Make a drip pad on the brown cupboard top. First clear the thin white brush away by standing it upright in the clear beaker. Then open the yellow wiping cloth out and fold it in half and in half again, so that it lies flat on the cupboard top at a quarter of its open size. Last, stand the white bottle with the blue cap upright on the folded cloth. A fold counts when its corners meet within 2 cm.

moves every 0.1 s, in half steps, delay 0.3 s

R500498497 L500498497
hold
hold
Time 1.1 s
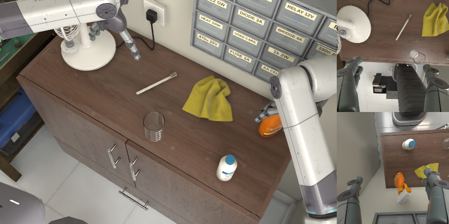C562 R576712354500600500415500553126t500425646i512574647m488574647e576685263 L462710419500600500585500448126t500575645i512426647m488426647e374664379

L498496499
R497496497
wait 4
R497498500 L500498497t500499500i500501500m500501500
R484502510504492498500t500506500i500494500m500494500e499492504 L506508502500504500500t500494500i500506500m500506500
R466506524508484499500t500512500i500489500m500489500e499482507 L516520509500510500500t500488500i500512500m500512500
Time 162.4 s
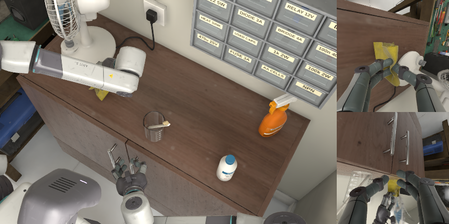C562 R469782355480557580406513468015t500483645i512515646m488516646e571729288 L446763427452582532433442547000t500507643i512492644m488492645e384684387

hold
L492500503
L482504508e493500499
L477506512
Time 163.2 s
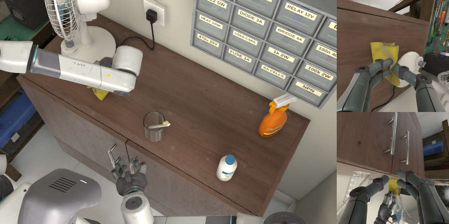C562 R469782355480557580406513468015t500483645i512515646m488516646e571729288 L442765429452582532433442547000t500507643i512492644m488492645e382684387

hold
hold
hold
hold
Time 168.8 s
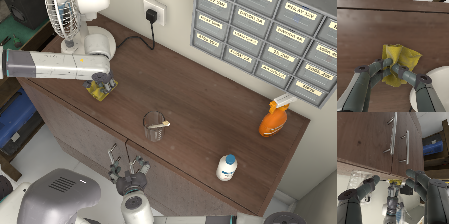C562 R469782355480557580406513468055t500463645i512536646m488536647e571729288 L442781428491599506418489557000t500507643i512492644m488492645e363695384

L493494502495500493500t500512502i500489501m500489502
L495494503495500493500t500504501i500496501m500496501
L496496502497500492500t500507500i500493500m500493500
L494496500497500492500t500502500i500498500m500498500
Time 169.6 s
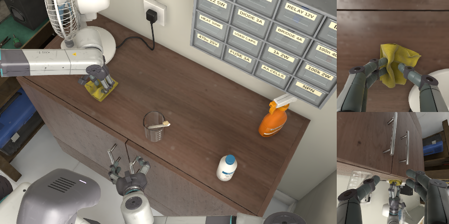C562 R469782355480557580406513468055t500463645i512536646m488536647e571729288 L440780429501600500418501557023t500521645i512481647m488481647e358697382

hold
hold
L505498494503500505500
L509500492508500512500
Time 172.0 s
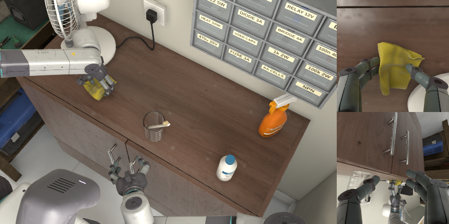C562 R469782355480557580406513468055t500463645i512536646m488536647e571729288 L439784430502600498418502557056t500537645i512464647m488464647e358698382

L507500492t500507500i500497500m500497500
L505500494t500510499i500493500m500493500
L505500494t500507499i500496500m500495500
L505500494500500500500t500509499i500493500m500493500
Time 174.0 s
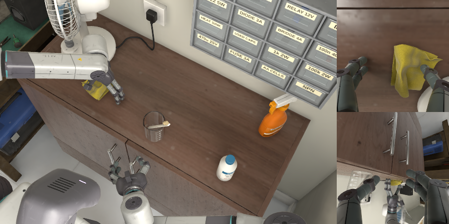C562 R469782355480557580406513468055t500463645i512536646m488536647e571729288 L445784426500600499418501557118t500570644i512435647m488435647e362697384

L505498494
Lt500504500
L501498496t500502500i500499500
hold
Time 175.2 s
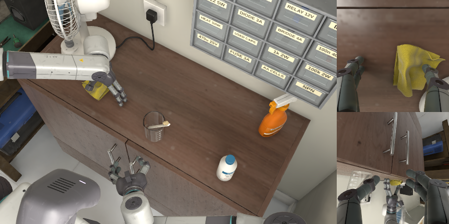C562 R469782355480557580406513468055t500463645i512536646m488536647e571729288 L445784425500600500418500557122t500571647i512432648m488432648e362697384

L479498506t500496500i500503499m500505499
L480498504t500495500i500504500m500503500
L480496504500500500500t500496500i500505500m500505500
L486486504502500504500t500497500i500505500m500505500
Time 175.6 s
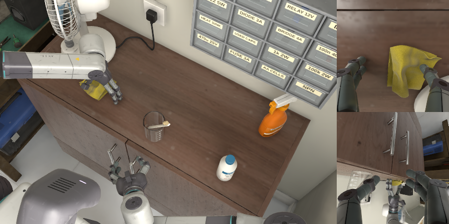C562 R469782355480557580406513468055t500463645i512536646m488536647e571729288 L441784427500600500418500557114t500566645i512436647m488435647e359697383

L492472503506500508500t500495500i500505500m500507500
L499462502509500511500t500492500i500505500
L497464500508500512500t500491500i500505500m500505500
L499470502508500512500t500493500i500505500m500504500
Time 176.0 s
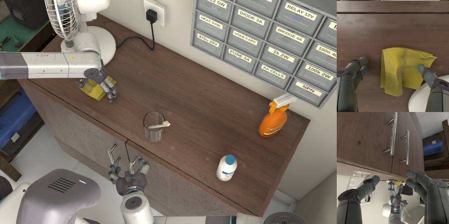C562 R469782355480557580406513468055t500463645i512536646m488536647e571729288 L438783428498600500418498557103t500561646i512441647m488441647e357697382

L499478502508500509500t500493500i500505500m500505500
L496488502505500507500i500505500m500505500
L495494503t500499500i500505500m500505500
L495498503t500496500i500505500m500505500e504494501
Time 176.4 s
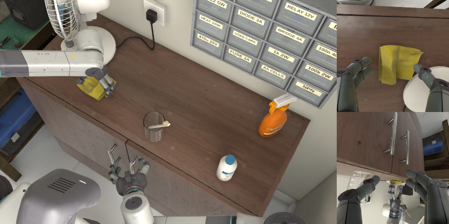C562 R469782355480557580406513468055t500463645i512536646m488536647e571729288 L437776429490599507418488557088t500552646i512447647m488447647e359695382

L495498503t500497500i500505500m500505500
L495496503t500493500i500505500m500505500
L496496502t500499500i500505500m500505500
L497498500t500499500i500504500m500505500
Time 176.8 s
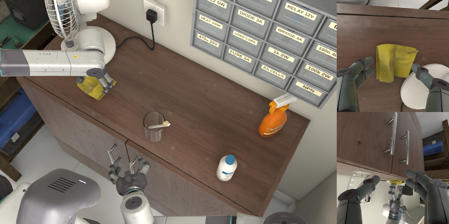C562 R469782355480557580406513468055t500463645i512536646m488536647e571729288 L436776430488599508419486556077t500547646i512453646m488453647e359694382

Lt500498500i500503500
Lt500493500i500505500m500504500
Lt500499500i500501500m500501500
L501498498t500499500
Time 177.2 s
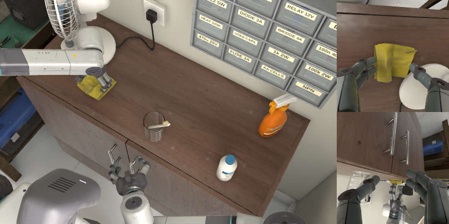C562 R469782355480557580406513468055t500463645i512536646m488536647e571729288 L435776431488599508419486556070t500545646i512458646m488458647e359694382

L502508504t500501500
L505518510498500499500
L504526511494500492500
L502526507492500485500
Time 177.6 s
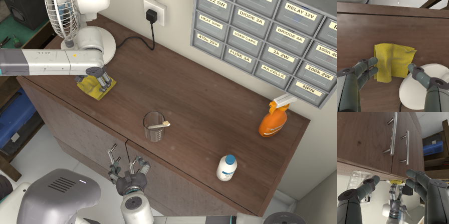C562 R469782355480557580406513468055t500463645i512536646m488536647e571729288 L435776431488599508419486556064t500541646i512460646m488460647e359694382

L499520502494500489500
L498510499
L500504497
L501502496500500500500t500503500i500497500m500497500
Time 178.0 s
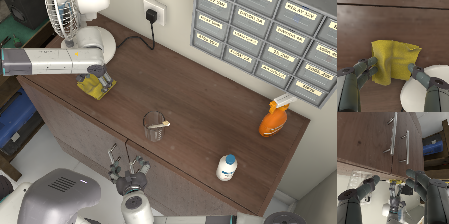C562 R469782355480557580406513468055t500463645i512536646m488536647e571729288 L436782434494600503418493557064t500541646i512460646m488460647e359697383

L501502496498500499500m500495500
L502502494498500496500i500496501
L504502493498500496500t500504500i500493501m500492500
L505502494497500497500t500502500i500494501
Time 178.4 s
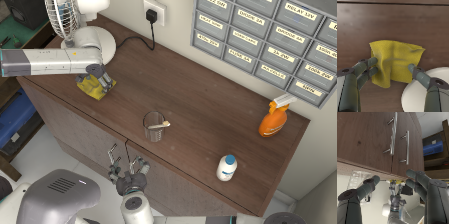C562 R469782355480557580406513468055t500463645i512536646m488536647e571729288 L436783433496600502418495557066t500543646i512459646m488460646e359698383

L505502494497500497500t500505500i500490500m500490500
L507504492497500497500t500503500i500493500m500493500
L507502492t500506500i500489500m500490500
L507502492t500503500i500492500m500493500
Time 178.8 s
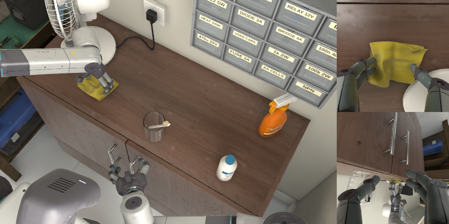C562 R469782355480557580406513468055t500463645i512536646m488536647e571729288 L437783433499600500418499557074t500546646i512455647m488454646e359698383

L505502491502500501500t500507500i500490499m500491500
L505500491
L505500491t500509499i500492499m500493499
L507500492t500508499i500496499
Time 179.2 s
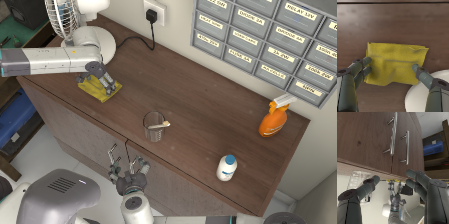C562 R469782355480557580406513468055t500463645i512536646m488536647e571729288 L438784432500600499418501557089t500551646i512446647m488445646e359698383

L507500492t500509498i500499500m500494499
L507500492t500507499i500502501
L504498493t500508499i500500501m500494500e510494504
L504498493m500496500
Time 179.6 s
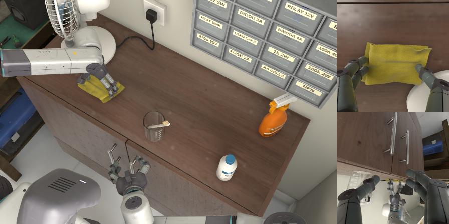C562 R469782355480557580406513468055t500463645i512536646m488536647e571729288 L439784432500600499418500557103t500559645i512438646m488439646e359698383

L505498494t500506499i500496500m500495500
L507500492t500500501i500496500m500500501
L507498492t500500502i500493500m500499501
L505498494t500498502m500501501
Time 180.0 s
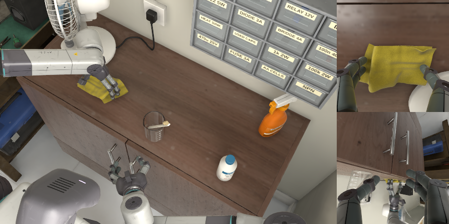C562 R469782355480557580406513468055t500463645i512536646m488536647e571729288 L440784431500600499418500557116t500569644i512438646m488432646e360697383

L505498494t500502501i500493500m500497500
L507498492i500495500
L507498492t500504500i500493499m500495500
L507498492t500503500m500496500
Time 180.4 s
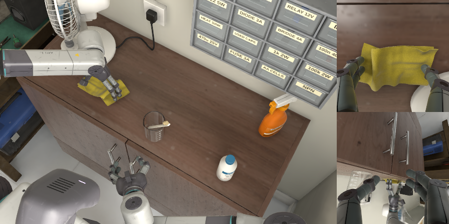C562 R469782355480557580406513468055t500463645i512536646m488536647e571729288 L441784430500600499418500557122t500570645i512431646m488431646e361697383

Lt500502500i500497500
Li500500501m500499501
Lt500500501i500502501m500500501
Li500503501m500502501
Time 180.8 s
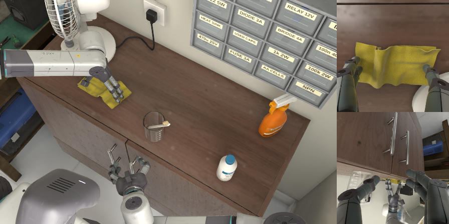C562 R469782355480557580406513468055t500463645i512536646m488536647e571729288 L442784429500600499418500557126t500575645i512423645m488425646e361697384

Lt500499501i500504501
Lm500503501
Lt500498500i500503500
Li500503500m500503500
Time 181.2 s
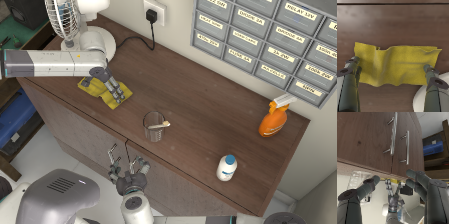C562 R469782355480557580406513468055t500463645i512536646m488536647e571729288 L442784429500600499418500557126t500576646i512424646m488424647e361697384

hold
L500496497505500504500i500502501m500503500
L503492497506500508500t500497500i500504500m500503500
L509492492506500508500t500494502i500506502m500505502
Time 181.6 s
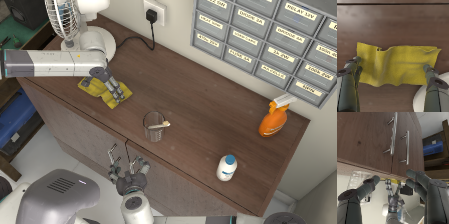C562 R469782355480557580406513468055t500463645i512536646m488536647e571729288 L442784429500600499418500557126t500575645i512427646m488426647e361697384

L516494488505500507500t500482505i500515504m500515504
L520496483t500468505i500525505m500526505
L524500481t500504498i500498499m500499499
L526502480t500510495i500496497m500497497
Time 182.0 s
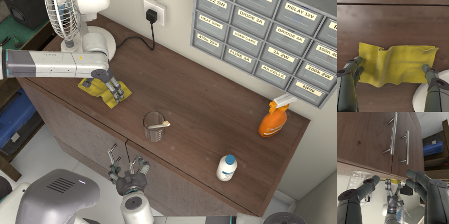C562 R469782355480557580406513468055t500463645i512536646m488536647e571729288 L443783428496600503418495557122t500570647i512431647m488430647e363696384

L528504477t500513495i500493496m500494496e529492509
L529502475t500501498m500500498
L529500475t500494499i500503499m500503499
L528500477t500495500i500501500m500501500
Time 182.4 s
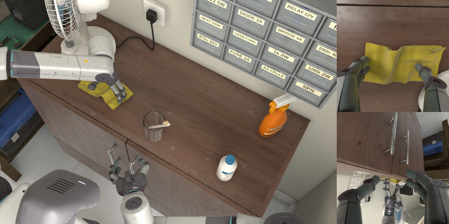C562 R469782355480557580406513468055t500463645i512536646m488536647e571729288 L448783425496600503418495557110t500564647i512438648m488437648e367696386

L526500480t500489501i500506501m500506501
L519500485t500501500i500502500m500503500
L515500486t500499500i500504500m500503500
L508500491t500497500i500505500m500505500
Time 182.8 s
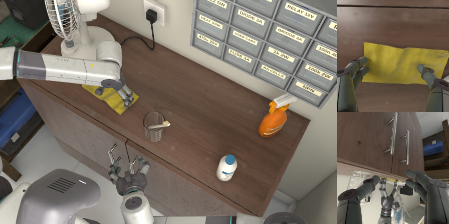C562 R469782355480557580406513468055t500463645i512536646m488536647e571729288 L454783421495600503418494557103t500560646i512440647m488441646e371695387

L504500495t500480500i500515501m500515501
Lt500500499i500501500m500502500
Li500496499m500495500
Lt500510499i500491499m500490500
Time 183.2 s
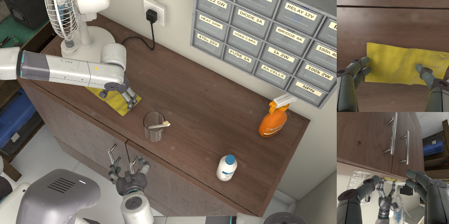C562 R469782355480557580406513468055t500463645i512536646m488536647e571729288 L457783419495600503418494557092t500555646i512445647m488447646e372695387

Li500493499m500491500
Li500498500m500493500
Lm500495499
Li500501500
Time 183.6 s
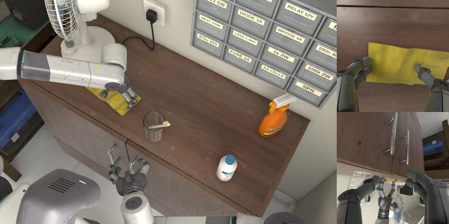C562 R469782355480557580406513468055t500463645i512536646m488536647e571729288 L457783419495600503418494557094t500557645i512444647m488446647e372695387

Li500501500
hold
L500492497i500501500m500499500
L500486497500502500500t500499500i500503500m500501500
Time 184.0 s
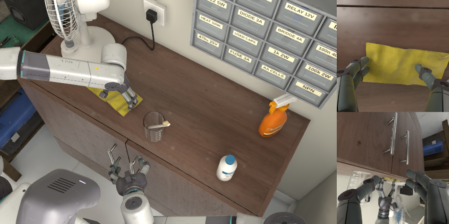C562 R469782355480557580406513468055t500463645i512536646m488536647e571729288 L457783419495600503418494557097t500557645i512443646m488441646e372695387

L497480500498502499500m500503501
L495478503498502499500t500489501i500509501m500511502
L492482506498502499500t500498500i500504500m500505500
L492490506498504499500t500497500i500505500m500506500
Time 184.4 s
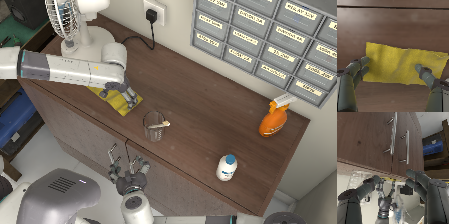C562 R469782355480557580406513468055t500463645i512536646m488536647e571729288 L457782419495600503419495558096t500557645i512445646m488441646e371694387

L493494508500504497500t500496500i500504500m500503500
L493496508498502496500t500498500i500505500m500506500
L492496506497502497500t500494500i500505500m500504500
L493498505498502499500t500497500i500505500m500505500
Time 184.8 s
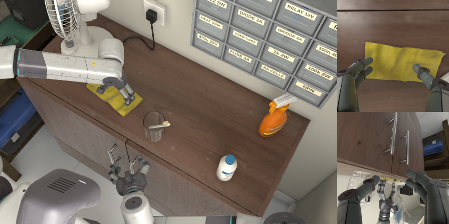C562 R469782355480557580406513468055t500463645i512536646m488536647e571729288 L455779420497600501420496560085t500552646i512451647m488449647e369694386

L493498505498502499500t500492500i500505500m500505500
L492496506498504499500t500492500i500505500m500506500
L492496506500504497500t500492500i500505500m500510500
L492498506500502497500i500506500m500506500e498496499
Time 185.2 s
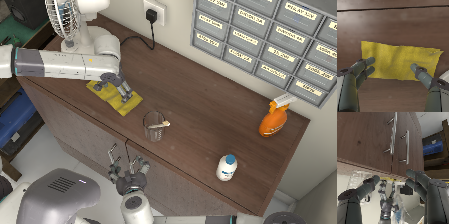C562 R469782355480557580406513468055t500463645i512536646m488536647e571729288 L454779422499600500421499561074t500546646i512457647m488454647e368695386

L493498505497502497500t500492500i500510500m500509500
L495494506t500495500i500510500m500505500
L495496503498502499500t500495500i500505500m500505500
Lt500495500i500504500m500506500
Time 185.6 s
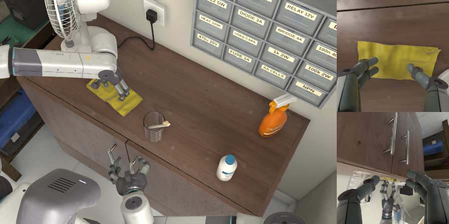C562 R469782355480557580406513468055t500463645i512536646m488536647e571729288 L452780424500600499422501562058t500538646i512463647m488463647e367695385

Lt500493498i500504499m500505499
Lt500486496i500511497m500511497
Lt500499500i500501500m500502500
L503506497t500504501
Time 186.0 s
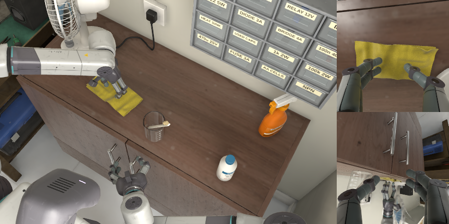C562 R469782355480557580406513468055t500463645i512536646m488536647e571729288 L451779425501600498423503563043t500531646i512471647m488469647e366695385

L504518495
L504522495
L503518497m500499500
L501508496
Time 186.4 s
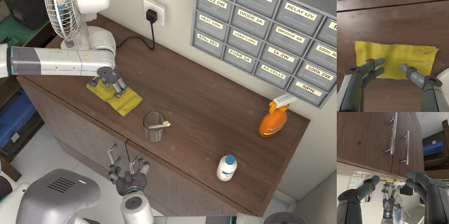C562 R469782355480557580406513468055t500463645i512536646m488536647e571729288 L451781425501600498423503563037t500527645i512474646m488473646e367696386

hold
hold
Lt500499501i500501500m500501500
L500500497t500498500i500502500m500502500
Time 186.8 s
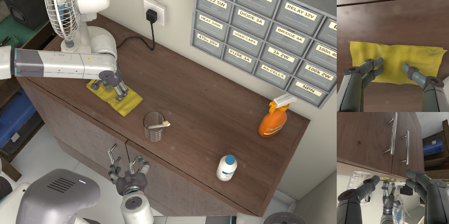C562 R469782355480557580406513468055t500463645i512536646m488536647e571729288 L452784425501600498423502563039t500529645i512473646m488472647e367697386

Lt500490498i500508498m500508498
Lt500482494i500514496m500514496
Lt500482494i500514496m500515496
Lt500485495i500513497m500513497
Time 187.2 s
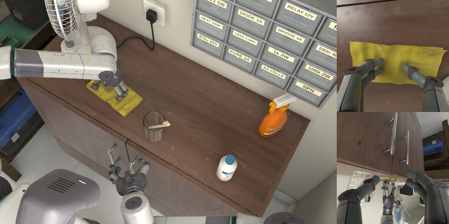C562 R469782355480557580406513468055t500463645i512536646m488536647e571729288 L452784425501600498423502563037t500528645i512474646m488474647e367697386

Lt500495500i500506500m500506500
L500496497t500501502i500502501m500502501
Lt500503503i500499502m500499502
Lt500504503i500498502m500498502
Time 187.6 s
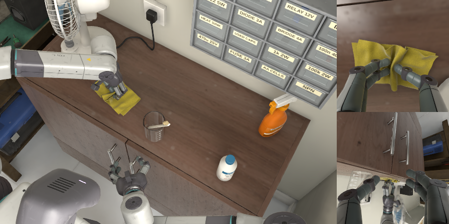C562 R469782355480557580406513468055t500463645i512536646m488536647e571729288 L452784425501600498423502563001t500508639i512490642m488490642e367697386

Lt500506503i500495502m500495502
Lt500509503i500493502m500493502
Li500492502m500492502
Lt500507502i500493501m500493501
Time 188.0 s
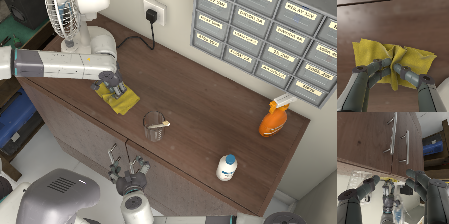C562 R469782355480557580406513468055t500463645i512536646m488536647e571729288 L452784425501600498423502563006t500512643i512489645m488489645e367697386

Lt500506502i500495501m500494501
Lt500505502
Lt500505502i500498501
hold
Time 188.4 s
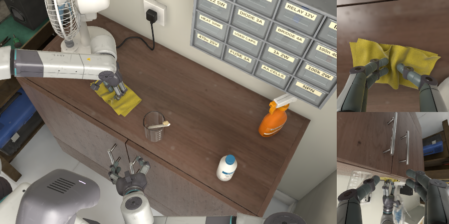C562 R469782355480557580406513468055t500463645i512536646m488536647e571729288 L452784425501600498423502563020t500518645i512481646m488482646e367697386

Lm500500501
Lt500507501i500497500m500499500
Lt500508501
Li500497500
